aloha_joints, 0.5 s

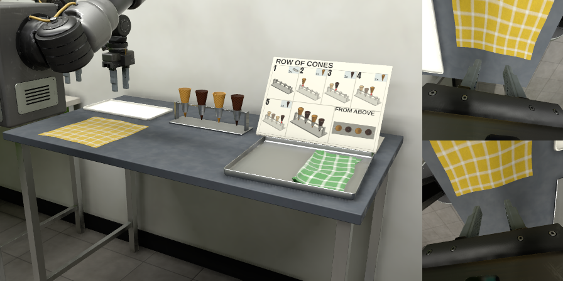R joints 114 -4 -115 84 -65 26 91, 531 0 1033, 0 0 -100, 100 -5 0, 43. L joints 116 28 -119 100 -70 20 67, 542 241 1031, 0 0 -100, -100 4 0, 42. Torso joints 755. Base. Camera -662 -1070 1369, 82 48 -32, 51 -86 0
[2.020, 0.493, -2.078, 1.743, -1.223, 0.340, 1.168, 0.38, 1.994, -0.061, -2.015, 1.474, -1.141, 0.462, 1.589, 0.39, 0.755, 0.000, 0.000, 0.000]

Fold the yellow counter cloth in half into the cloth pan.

[2.018, 0.494, -2.077, 1.740, -1.220, 0.341, 1.157, 0.38, 1.995, -0.060, -2.015, 1.477, -1.142, 0.461, 1.590, 0.39, 0.755, 0.000, 0.000, 0.023]
